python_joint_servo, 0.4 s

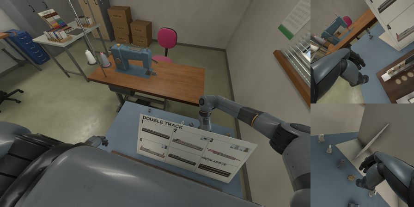R joints 57 41 -84 61 -88 94 15, 455 -206 71, 0 0 -100, -97 -26 0, 30, tips 17 24 123, 26 69 125, 6 70 124, -13 40 66. L joints 1 115 -97 133 -73 -44 153, 165 344 128, 0 0 -100, -100 1 0, 29, tips 17 -24 124, 26 -70 125, 6 -70 125, -13 -40 67. Torso joints 740. Base. Camera 120 20 745, 56 17 -81, 29 -96 0
right.servo_j([0.991, 0.714, -1.460, 1.062, -1.533, 1.647, 0.270])
right.gripper.move(0.030)
right.move_thumb(0.017, 0.024, 0.123)
right.move_index(0.026, 0.069, 0.125)
right.move_middle(0.006, 0.070, 0.124)
right.move_ring(-0.013, 0.040, 0.066)
left.servo_j([0.013, 2.003, -1.686, 2.327, -1.277, -0.773, 2.667])
left.gripper.move(0.029)
left.move_thumb(0.017, -0.024, 0.124)
left.move_index(0.026, -0.070, 0.125)
left.move_middle(0.006, -0.070, 0.125)
left.move_ring(-0.013, -0.040, 0.067)
torso.move(0.740)
base.move(0.000, 0.000, 0.000)

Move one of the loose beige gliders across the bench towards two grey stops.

right.servo_j([0.981, 0.700, -1.465, 1.027, -1.538, 1.633, 0.248])
right.move_index(0.025, 0.069, 0.125)
left.move_ring(-0.013, -0.040, 0.066)
